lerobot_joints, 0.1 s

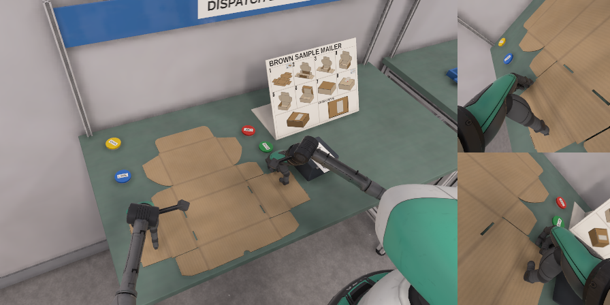R joints 34 33 -32 87 29 -75 31, 551 -235 881, -17 1 -99, 98 -8 -17, 24, tips 16 19 106, 16 74 108, 6 44 74, -10 40 66, -21 39 59. L joints 61 46 -70 81 58 -56 24, 579 222 902, -12 2 -99, -96 23 13, 96, tips 15 12 123, 21 -106 124, 4 -106 125, -12 -107 122, -27 -104 103. Torso joints 341. Base. Camera 53 371 1834, 53 -41 -74, -55 -83 7
{"right_j1.pos": 33.5, "right_j2.pos": 32.9, "right_j3.pos": -32.1, "right_j4.pos": 87.4, "right_j5.pos": 29.0, "right_j6.pos": -75.3, "right_j7.pos": 30.6, "right_grip.pos": 25, "right_thumb_x.pos": 16.5, "right_thumb_y.pos": 19.4, "right_thumb_z.pos": 106.3, "right_index_x.pos": 16.4, "right_index_y.pos": 74.1, "right_index_z.pos": 108.0, "right_middle_x.pos": 6.1, "right_middle_y.pos": 43.5, "right_middle_z.pos": 74.2, "right_ring_x.pos": -9.7, "right_ring_y.pos": 40.5, "right_ring_z.pos": 66.1, "right_little_x.pos": -21.2, "right_little_y.pos": 39.3, "right_little_z.pos": 59.3, "left_j1.pos": 61.1, "left_j2.pos": 45.6, "left_j3.pos": -70.2, "left_j4.pos": 81.2, "left_j5.pos": 58.2, "left_j6.pos": -55.5, "left_j7.pos": 23.9, "left_grip.pos": 100, "left_thumb_x.pos": 14.8, "left_thumb_y.pos": 12.2, "left_thumb_z.pos": 123.0, "left_index_x.pos": 21.1, "left_index_y.pos": -106.1, "left_index_z.pos": 124.1, "left_middle_x.pos": 3.8, "left_middle_y.pos": -105.6, "left_middle_z.pos": 125.4, "left_ring_x.pos": -12.4, "left_ring_y.pos": -107.1, "left_ring_z.pos": 121.7, "left_little_x.pos": -27.5, "left_little_y.pos": -103.6, "left_little_z.pos": 102.6, "t1.pos": 340.8, "forward.pos": 0.0, "left.pos": 0.0, "turn_left.pos": 0.0}

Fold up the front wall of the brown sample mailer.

{"right_j1.pos": 32.1, "right_j2.pos": 33.7, "right_j3.pos": -31.9, "right_j4.pos": 89.7, "right_j5.pos": 29.1, "right_j6.pos": -76.1, "right_j7.pos": 31.4, "right_grip.pos": 25, "right_thumb_x.pos": 16.2, "right_thumb_y.pos": 19.3, "right_thumb_z.pos": 106.8, "right_index_x.pos": 16.5, "right_index_y.pos": 74.0, "right_index_z.pos": 107.9, "right_middle_x.pos": 6.1, "right_middle_y.pos": 43.6, "right_middle_z.pos": 74.1, "right_ring_x.pos": -9.7, "right_ring_y.pos": 40.5, "right_ring_z.pos": 66.7, "right_little_x.pos": -20.5, "right_little_y.pos": 39.2, "right_little_z.pos": 59.5, "left_j1.pos": 60.4, "left_j2.pos": 47.0, "left_j3.pos": -70.2, "left_j4.pos": 83.5, "left_j5.pos": 58.0, "left_j6.pos": -55.9, "left_j7.pos": 24.8, "left_grip.pos": 100, "left_thumb_x.pos": 14.8, "left_thumb_y.pos": 12.4, "left_thumb_z.pos": 123.1, "left_index_x.pos": 21.0, "left_index_y.pos": -105.7, "left_index_z.pos": 124.2, "left_middle_x.pos": 3.3, "left_middle_y.pos": -103.3, "left_middle_z.pos": 125.5, "left_ring_x.pos": -12.3, "left_ring_y.pos": -107.2, "left_ring_z.pos": 121.7, "left_little_x.pos": -27.6, "left_little_y.pos": -104.2, "left_little_z.pos": 102.5, "t1.pos": 340.6, "forward.pos": 0.0, "left.pos": 0.0, "turn_left.pos": 0.0}
